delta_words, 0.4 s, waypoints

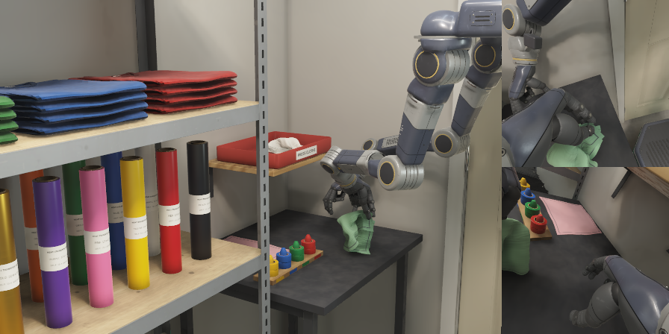R 310 638 2089, 0 99 -14, -100 0 -4, 68, tips 15 6 124, 23 89 125, 6 90 125, -10 40 66, -21 39 59. L 365 595 1899, 28 95 -13, -44 1 -90, 0, tips 16 -37 125, 25 -50 125, 8 -52 126, -10 -43 56, -22 -42 51. Base. Camera 1490, 0 22 97, 100 2 0

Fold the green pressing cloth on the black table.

R right 6 up 15 near 18 tipnear 8 cw 5 open 2t500498500i501501500m500500500r500500499l500500500 L left 17 up 55 near 16 tipnear 1 ccw 14 tipright 2t501474490i495511495m497512493r500500500l501501501 B500500500
